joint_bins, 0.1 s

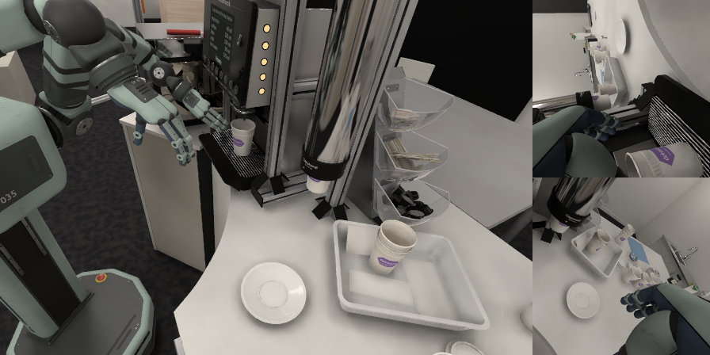R joints 156 -13 49 55 66 -50 -21, 517 24 345, 0 0 -100, 100 0 0, 81, tips 13 -10 103, 18 89 104, 3 89 105, -11 90 102. L joints 154 -10 -72 132 -72 7 -86, 426 405 183, 46 52 -72, -77 64 -4, 81, tips 13 10 103, 18 -89 104, 3 -89 105, -11 -90 102. Torso joints 680. Camera 785 -320 622, -18 76 -63, 95 30 9

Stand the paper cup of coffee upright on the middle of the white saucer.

128 128 128 128 128 128 128 255 128 128 128 128 128 128 128 128 128 128 128 128 127 130 130 129 127 133 120 255 128 128 128 128 128 128 128 128 128 128 128 128 128
